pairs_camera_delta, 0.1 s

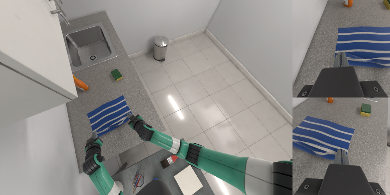R -117 119 714, -49 -21 85, 72 -65 25, 2. L -330 233 670, -40 -24 88, 80 -55 22, 2. Base. Head -37 69. Camera 943, 0 -36 -93

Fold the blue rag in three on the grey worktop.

R: position x=-12 y=-8 z=+28 rotation rx=-4.5 ry=+3.7 rz=-1.4 grip=-2 | L: position x=-14 y=-9 z=+28 rotation rx=-4.5 ry=+3.3 rz=-1.3 grip=-2 | base forward=+0 left=+0 turn_left=+0.0
